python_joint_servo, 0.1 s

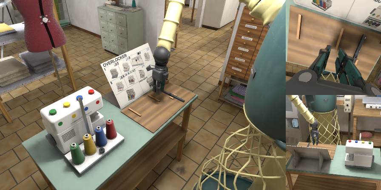R joints 121 26 19 121 -93 -30 105, 599 -221 117, 4 -1 -100, -42 -91 0, 25. Torso joints 781. Camera 402 705 794, 24 -76 -61, -95 -30 0
arm.servo_j([2.116, 0.456, 0.336, 2.115, -1.621, -0.526, 1.826])
arm.gripper.move(0.025)
torso.move(0.781)

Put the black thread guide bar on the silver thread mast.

arm.servo_j([2.115, 0.521, 0.264, 2.133, -1.677, -0.498, 1.791])
